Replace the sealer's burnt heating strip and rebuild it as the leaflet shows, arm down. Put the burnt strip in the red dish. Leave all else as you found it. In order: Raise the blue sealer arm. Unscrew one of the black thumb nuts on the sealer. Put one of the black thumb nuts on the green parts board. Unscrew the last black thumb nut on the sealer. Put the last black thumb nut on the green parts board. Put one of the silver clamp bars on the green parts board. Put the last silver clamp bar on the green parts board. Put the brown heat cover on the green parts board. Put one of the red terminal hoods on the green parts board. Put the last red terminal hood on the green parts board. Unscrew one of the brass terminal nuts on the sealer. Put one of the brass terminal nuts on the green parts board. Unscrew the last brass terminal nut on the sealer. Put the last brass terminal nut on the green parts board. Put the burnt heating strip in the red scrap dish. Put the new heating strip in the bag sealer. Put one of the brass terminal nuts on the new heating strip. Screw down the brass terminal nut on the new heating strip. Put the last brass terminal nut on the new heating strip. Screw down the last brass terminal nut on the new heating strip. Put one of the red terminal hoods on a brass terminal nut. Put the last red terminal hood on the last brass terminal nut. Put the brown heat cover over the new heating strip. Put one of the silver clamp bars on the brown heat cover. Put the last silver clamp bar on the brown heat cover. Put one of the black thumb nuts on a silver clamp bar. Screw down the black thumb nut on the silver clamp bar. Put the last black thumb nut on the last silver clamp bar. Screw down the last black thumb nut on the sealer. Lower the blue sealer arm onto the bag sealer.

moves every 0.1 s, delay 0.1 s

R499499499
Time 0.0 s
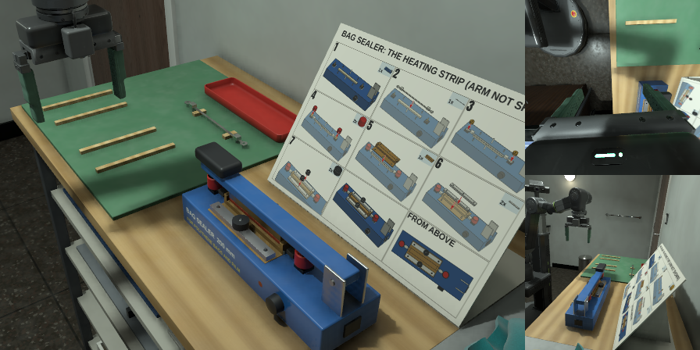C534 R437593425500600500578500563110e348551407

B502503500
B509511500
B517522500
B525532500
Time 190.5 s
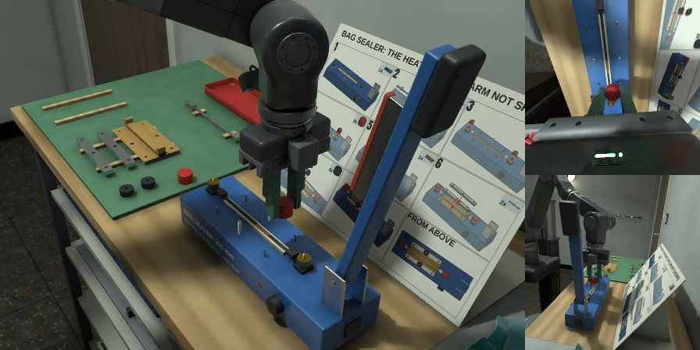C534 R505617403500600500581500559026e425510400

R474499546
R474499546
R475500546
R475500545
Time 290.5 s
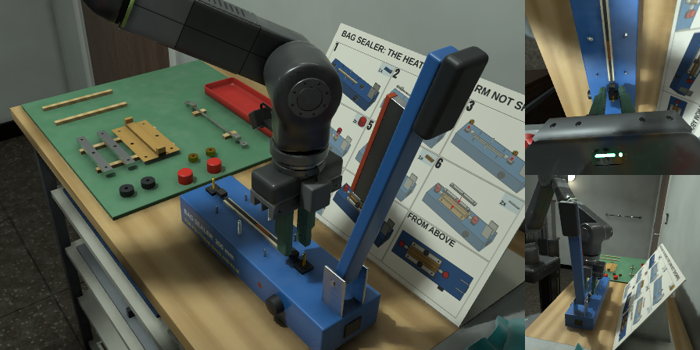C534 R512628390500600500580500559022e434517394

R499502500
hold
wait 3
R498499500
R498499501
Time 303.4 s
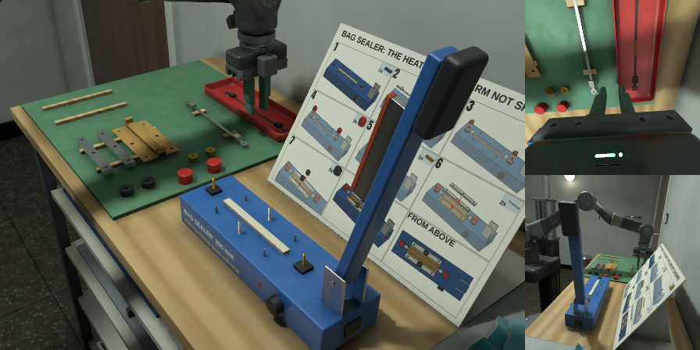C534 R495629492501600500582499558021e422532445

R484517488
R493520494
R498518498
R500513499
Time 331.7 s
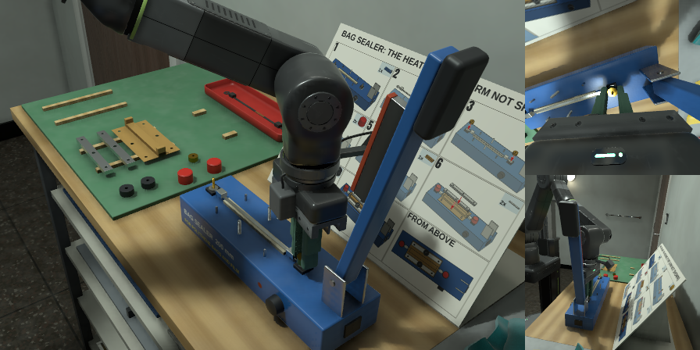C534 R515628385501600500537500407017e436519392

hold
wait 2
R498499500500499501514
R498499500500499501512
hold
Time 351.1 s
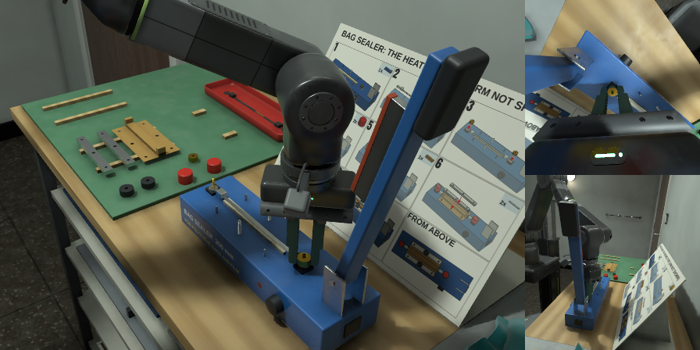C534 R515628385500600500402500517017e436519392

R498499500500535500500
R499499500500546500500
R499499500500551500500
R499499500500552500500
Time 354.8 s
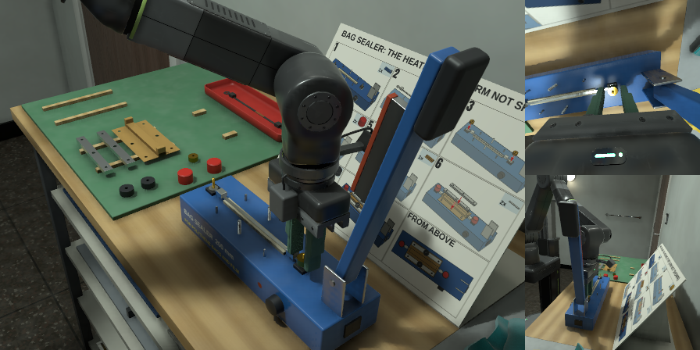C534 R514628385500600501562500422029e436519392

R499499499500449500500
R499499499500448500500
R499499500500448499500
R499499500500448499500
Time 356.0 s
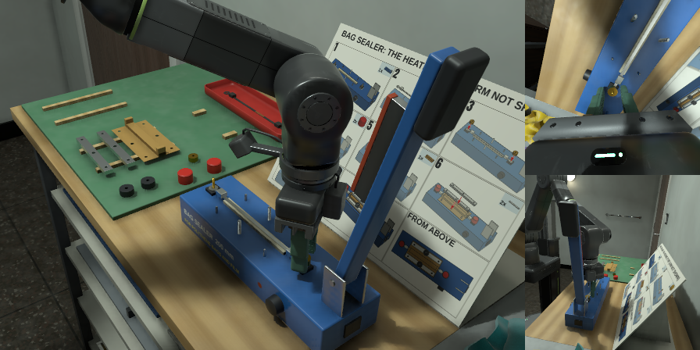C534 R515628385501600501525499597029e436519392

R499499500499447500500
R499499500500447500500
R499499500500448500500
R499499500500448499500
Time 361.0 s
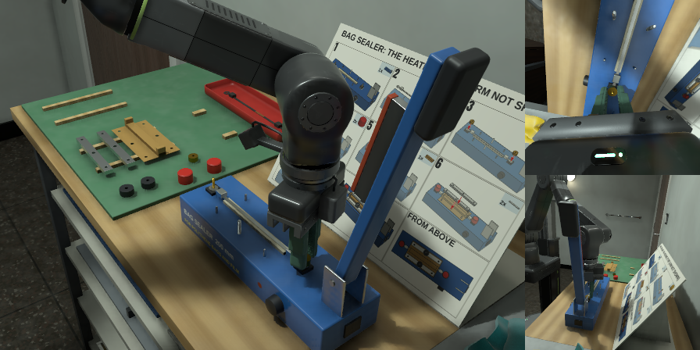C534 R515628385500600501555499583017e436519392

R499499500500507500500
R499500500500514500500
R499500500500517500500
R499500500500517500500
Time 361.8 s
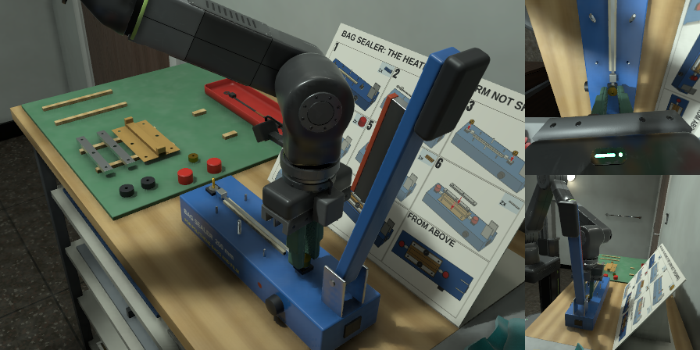C534 R515628385500600500575500566017e436519392

R499500499500515500500
R498500499500518500500
R498500499500517500500
R498499499500511500500
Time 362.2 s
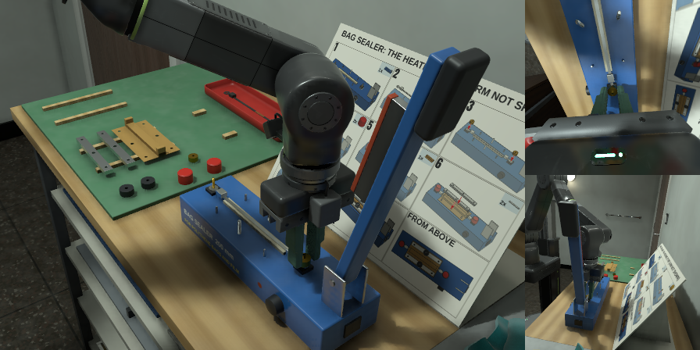C534 R515628385500600500588500548018e436519392

hold
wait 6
R499499499500500500490
hold
hold
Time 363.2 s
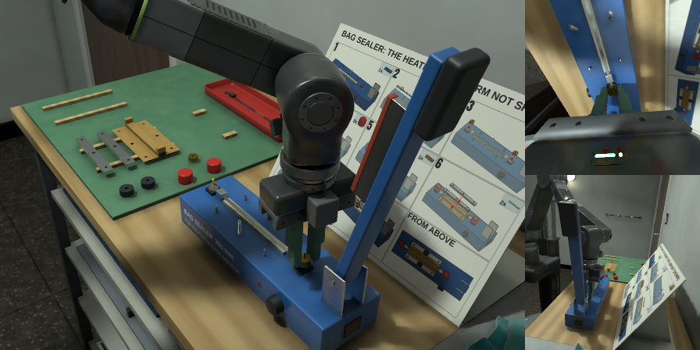C534 R515628385500600501590500544018e436519392

hold
hold
hold
R498499499500506500500
R498499499500513500500
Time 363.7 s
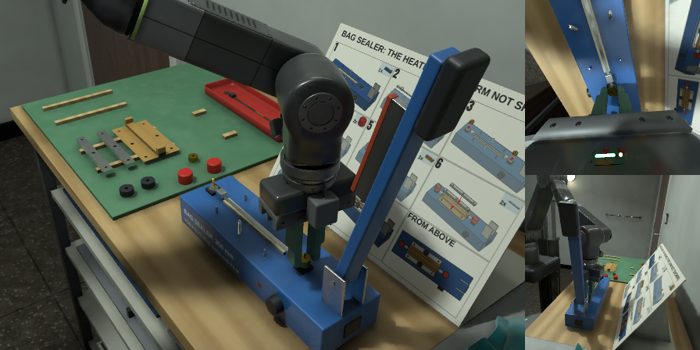C534 R515628385500600501591500541017e436519392

R498499499500517500500
R499499499500516500500
R499499499500510500500
hold
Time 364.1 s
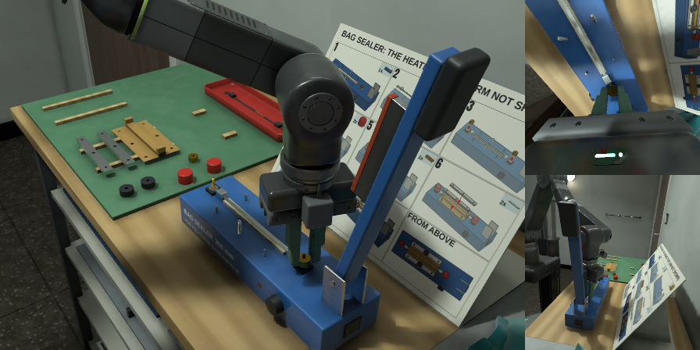C534 R515628385500600501597500523017e436519391

hold
hold
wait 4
R498499499499506500500
R498499499499512500500
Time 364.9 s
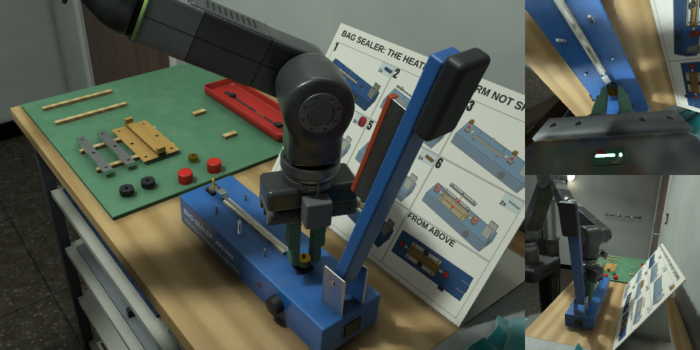C534 R515628385500600501598500519017e436519392

R498499500500515500500
R498499500500514500500
R498499500500509500500
hold
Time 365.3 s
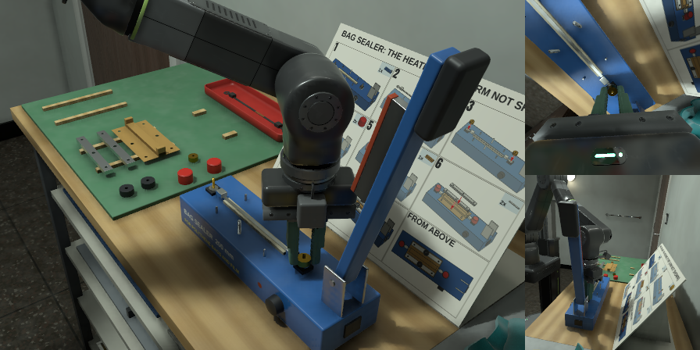C534 R515628385500600500600500502017e436519392

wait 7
R498498500
R498497500
hold
R498496500
hold
hold
R498497500
R498498500500500500514
R498498500500500500512
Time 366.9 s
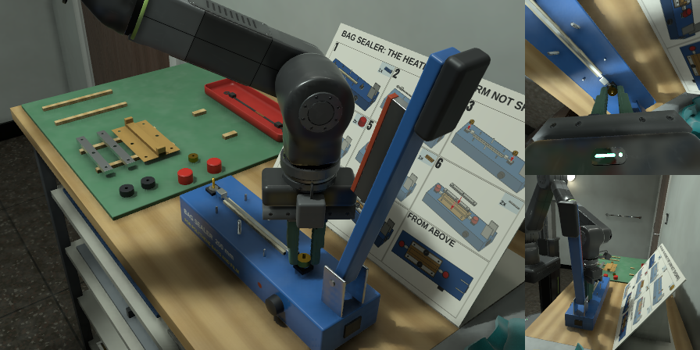C534 R515628385500600500600500501017e436519392

hold
hold
hold
hold
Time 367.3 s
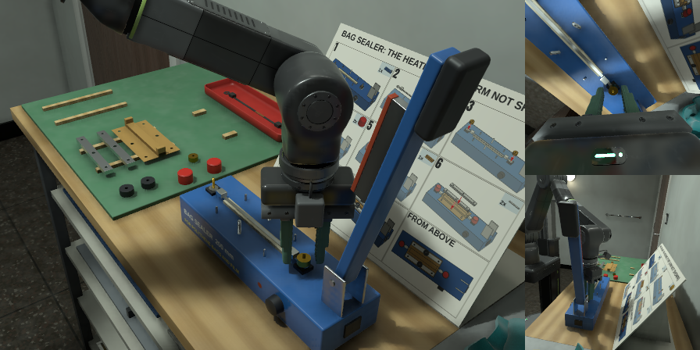C534 R514627385500600500600500501029e436519392

hold
hold
R499492500
R499484500500498500500
R499483500500494500500
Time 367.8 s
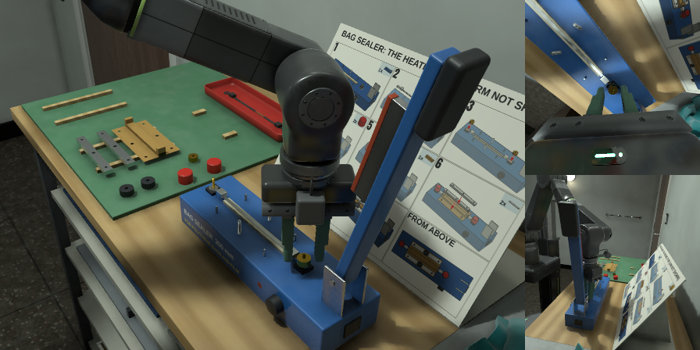C534 R514624385500600500600500502029e435517391

R499488500500490500500
R498490504500486500500
R495490508500483500500
R490493515500482500500
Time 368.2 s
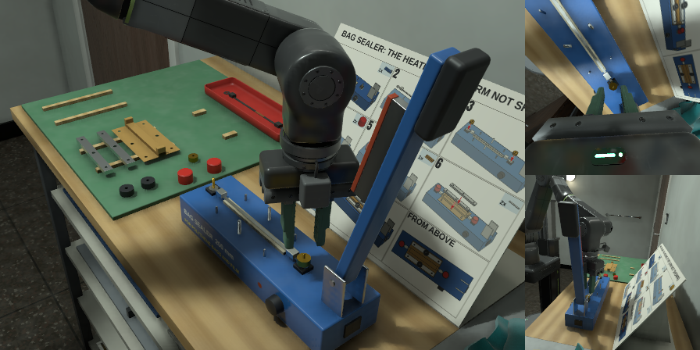C534 R514620387500600500598500521029e433515392

R486496521500482500500
R484498526500482500500
R484498527500482500500
R483499528500482500500
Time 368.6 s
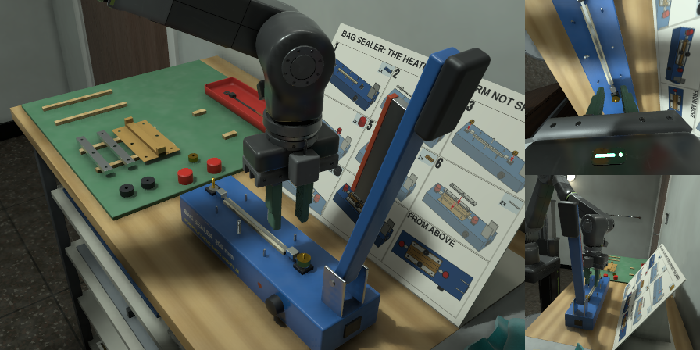C534 R508619397500600500588500547029e428512397

R483500528500481500500
R484499529500481500500
R483499529500482500500
R483499529500482500500
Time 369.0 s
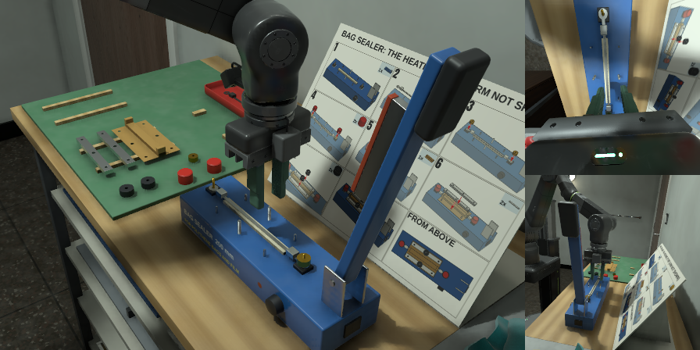C534 R501619410500600500572500569029e424509403

R483499528500482500500
R483500528500482500500
R483500528501482500500
R483499529501482500500
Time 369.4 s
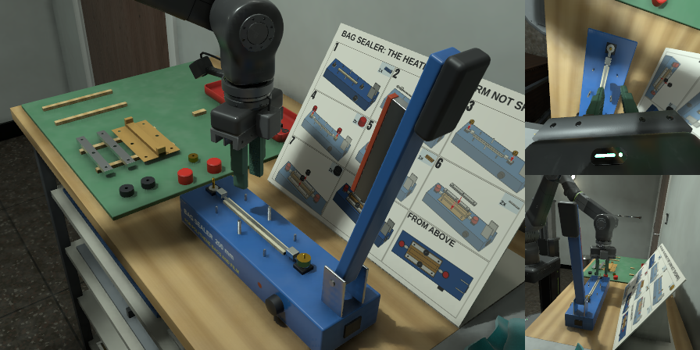C534 R494619422500600500551500586029e419507408

R483498529500482500500
R483499529500482500500
R483500528500482501500
R483500528500482501500
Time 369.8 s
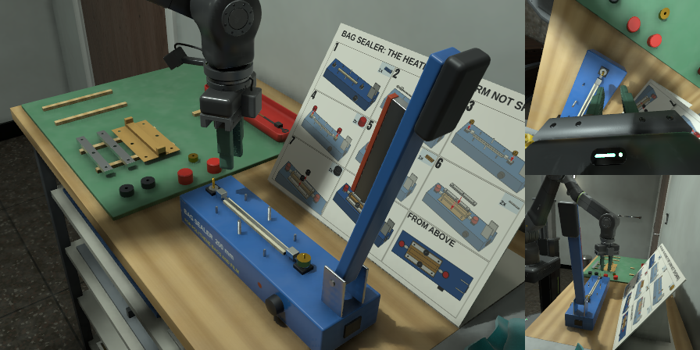C534 R487619435500600499526501597029e415506414

R483499528500482500500
R483499528501481500500
R484500528501481500500
R484500528500482500500
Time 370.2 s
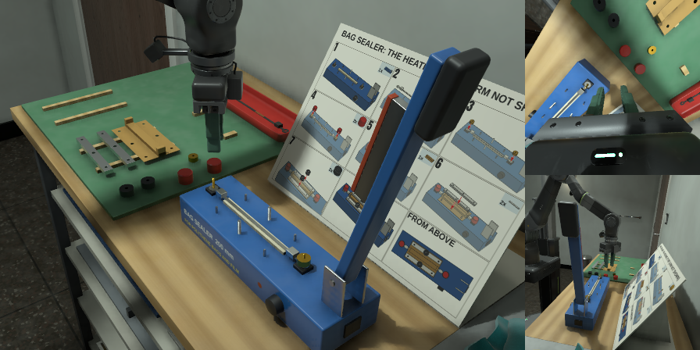C534 R481619447500600500498500600029e411506419

R483499528500482500500
R483499528500482500500
R484499527501482500500
R484500527501482500500
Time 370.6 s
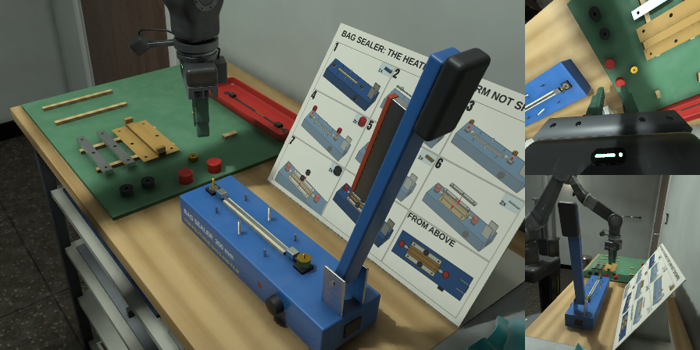C534 R474619460500600500471501596029e407506424

R484502526500482500500
R487510521500484500500
R491520515500487501500
R495528507500490501500
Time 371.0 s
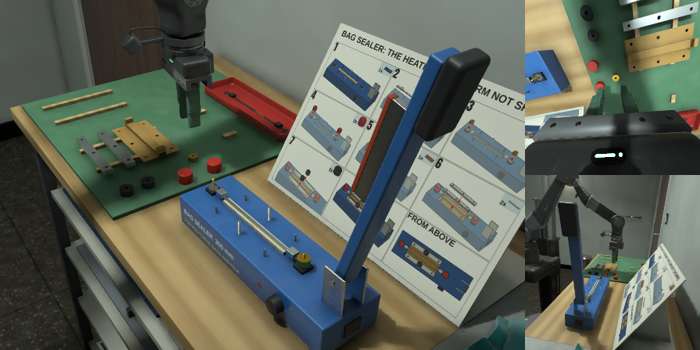C534 R469623470500600499450501586029e406509430

R498531501501493500500
R499530498501495500500
R500527498500496500500
R500522498
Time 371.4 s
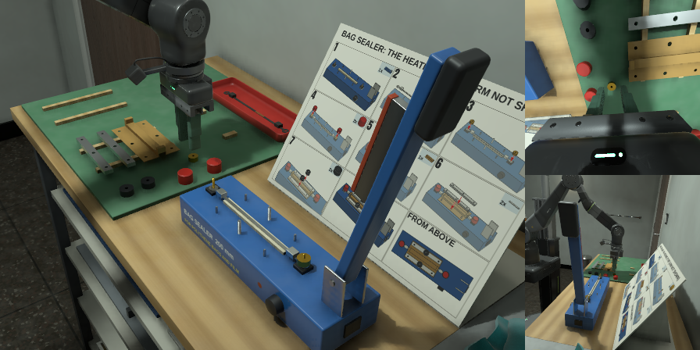C534 R468636470500600499442500582029e410514435

R500516499
R499508498
hold
hold
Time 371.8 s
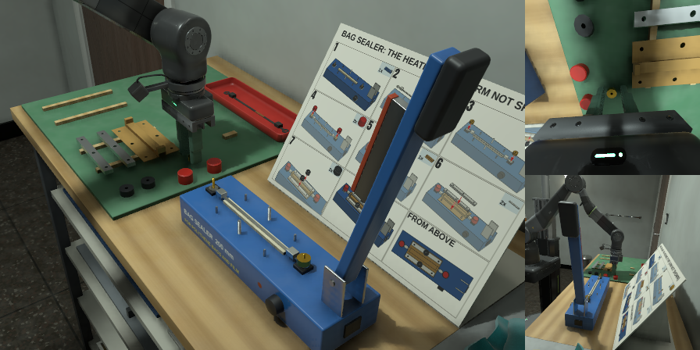C534 R468641470500600499442500581029e412516437

R500499499
hold
hold
hold
R500499498
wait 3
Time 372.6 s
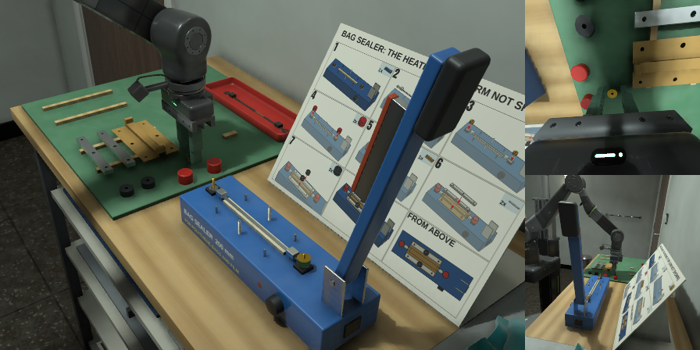C534 R468641470500600499442500581029e412516436

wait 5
R501501499
R502501500501500500500
R503501500
R502501500
hold
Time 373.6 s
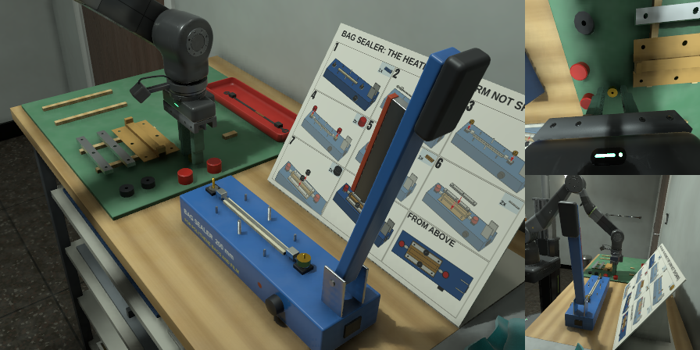C534 R469642470500600500442500581029e413517437

hold
R500499499500500499471
hold
hold
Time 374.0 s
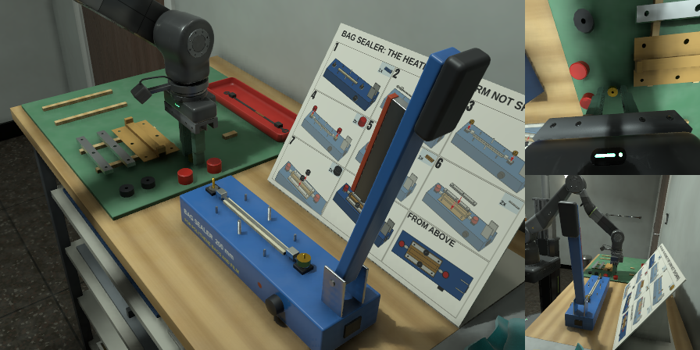C534 R469642470500600500442500581029e413517437

hold
hold
hold
hold
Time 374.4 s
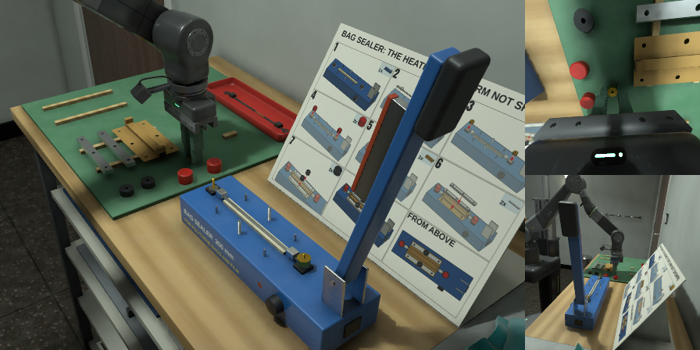C534 R469642470500600500442500581017e413517437

hold
R500495499
R500489498501499500500
R499483498501497500500
R499477499500494500500
R500469499500490501500
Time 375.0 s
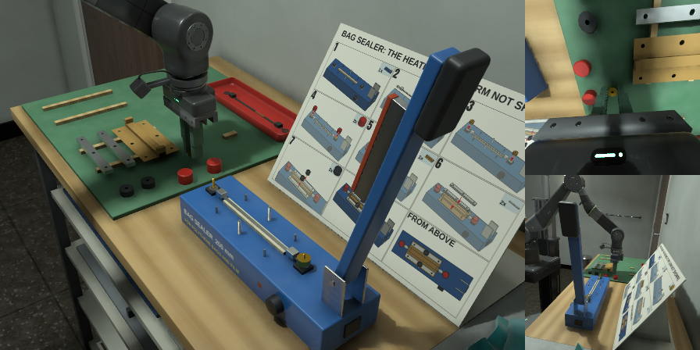C534 R469637470500600501439500580017e410514434

R500464498500486501500
R501467496500483500500
R501474494500482500500
R502482491500482500500
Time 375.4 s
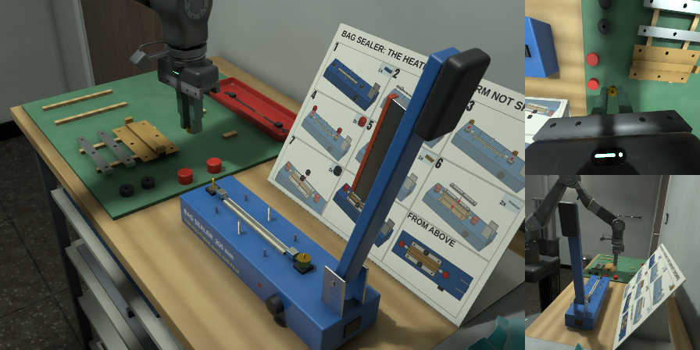C534 R470623469500600501423500564017e406508429

R503488490500481500500
R503492489500481500500
R503494489500481500500
R503496488500482500500
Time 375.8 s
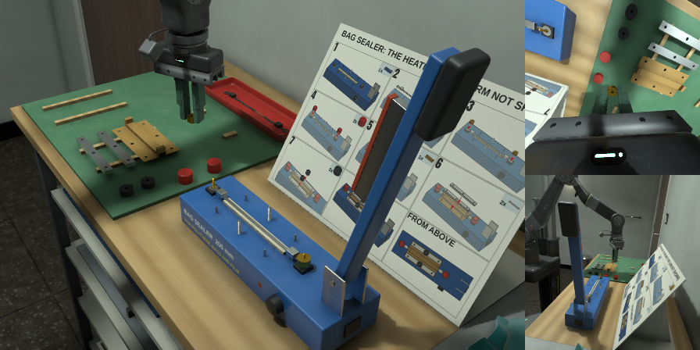C534 R471618465500600501409499541017e406506426

R503498488500482500500
R503499488500481499500
R503499487500481499500
R503499487500481500500
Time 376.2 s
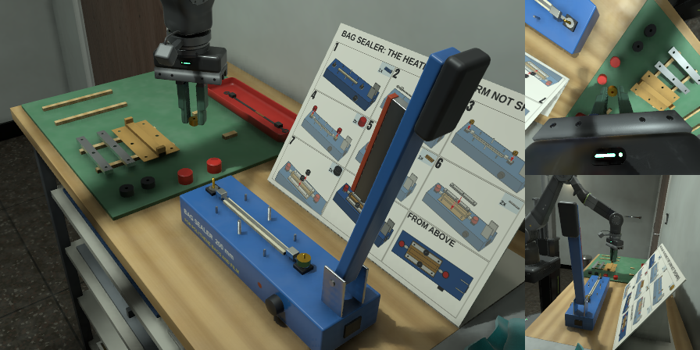C534 R472618461500600501401500514017e406505424

R503500487500481500500
R503500488500482500500
R503499488500482500500
R503499487500481500500
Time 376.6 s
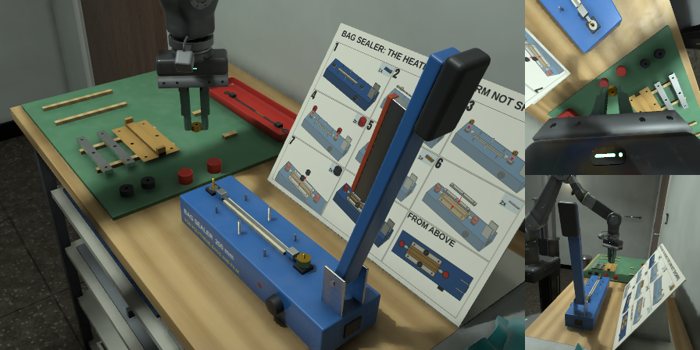C534 R474618456500600501401500486017e407504421

R503500487500481500500
R503500487500481500500
R504499488500481499500
R503499488500482499500
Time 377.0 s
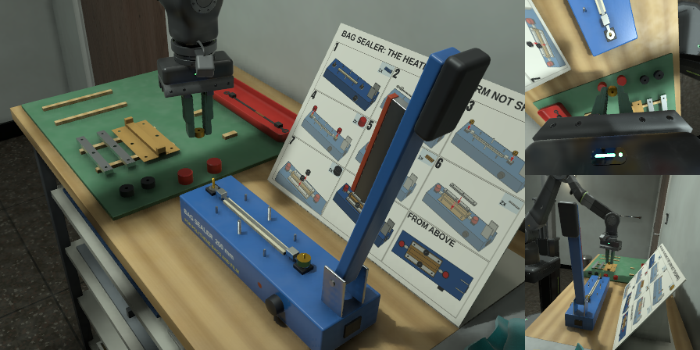C534 R475618451499600500409500458017e407504419

R503499488500482500500
R503500487500481500500
R503500487500481500500
R503499488500481500500
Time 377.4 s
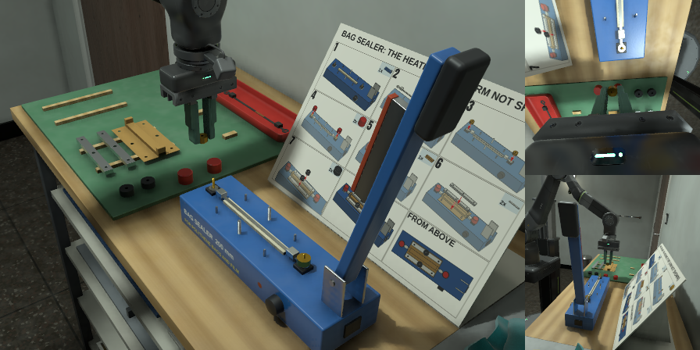C534 R477618446500600500424500435017e408503417

R503499488500481500500
R503500487500482500500
R503500487501482500500
R503499488501481499500
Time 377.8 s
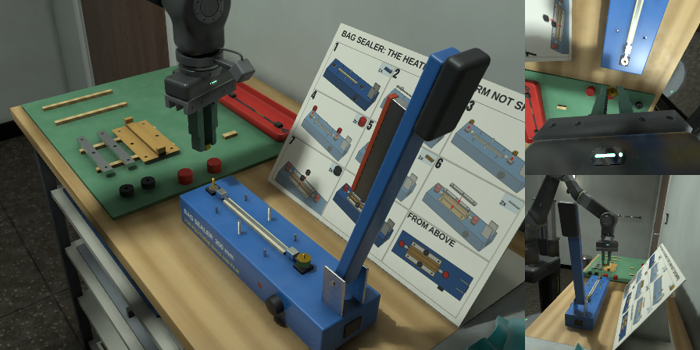C534 R478618441499600500445500416017e409503415

R503499488500481499500
R503499488500481500500
R503500488500481500500
R503500488500482500500
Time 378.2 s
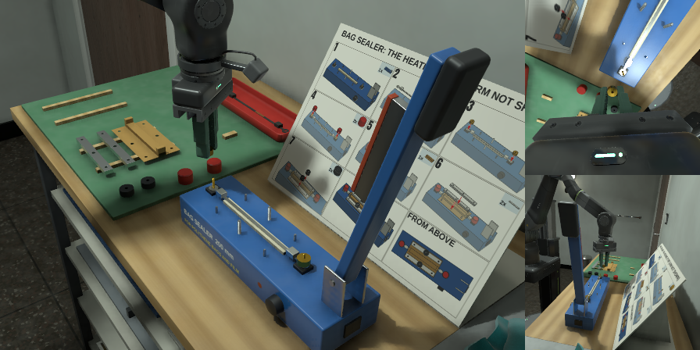C534 R480618436500600501471501404017e410503412

R503499488500482500500
R503499489500482500500
R503500490500482500500
R502502492500485500500
